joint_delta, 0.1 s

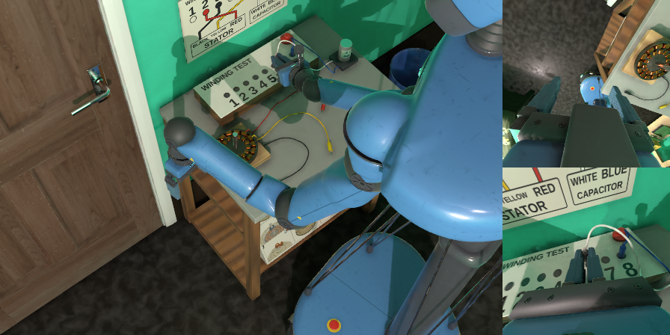R joints -7 10 62 -78 -26 -93, 660 -239 100, 87 -32 -37, -34 -94 0, 11. L joints 10 18 95 0 -113 -10, 528 296 203, 0 0 -100, 0 -100 0, 94. Torso joints 776. Base. Camera -153 822 1675, 34 -39 -86, -76 -65 -1

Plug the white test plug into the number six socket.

R503512470462506540489 B500500500
